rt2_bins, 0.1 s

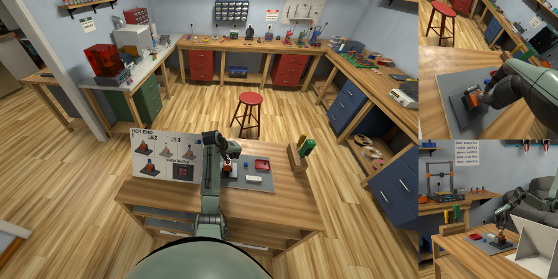R 657 -222 140, 1 0 -100, 34 -94 0, 1, tips 20 41 148, 21 70 150, 8 53 79, -14 51 70. Base. Camera 110 -14 865, 69 -12 -71, -17 -98 0

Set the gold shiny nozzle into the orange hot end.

0 128 128 128 128 128 128 255 127 124 129 127 132 129 128 128 129 128 128 129 128 128 128
